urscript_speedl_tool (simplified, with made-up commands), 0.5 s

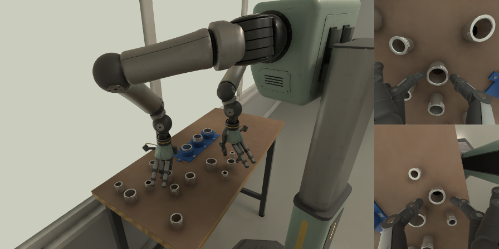R 177 581 830, 1 100 -2, 63 -2 -77, 54, tips 0 -37 145, 23 103 129, 0 35 147, -23 103 129. L -117 599 756, -1 100 -3, 26 3 96, 51, tips 0 37 145, 23 -101 130, 0 -33 146, -23 -98 133. Base. Camera 645, -2 44 90, 100 5 0

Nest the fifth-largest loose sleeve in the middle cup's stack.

right: speedl(in_tool([0.000, 0.000, 0.000, 0.00, 0.00, 0.00]), a=5)
right: rq_move(146)
right: set_thumb([0.000, 0.000, 0.000])
right: set_index([0.000, 0.000, 0.000])
right: set_middle([0.000, 0.000, 0.000])
right: set_ring([0.000, 0.000, 0.000])
left: speedl(in_tool([0.000, 0.000, 0.007, 0.00, 0.00, 0.00]), a=5)
left: rq_move(199)
left: set_thumb([0.000, -0.018, -0.001])
left: set_index([0.000, 0.004, 0.005])
left: set_middle([0.000, 0.023, -0.004])
left: set_ring([0.000, 0.000, 0.000])
set_base([0.000, 0.000, 0.000])
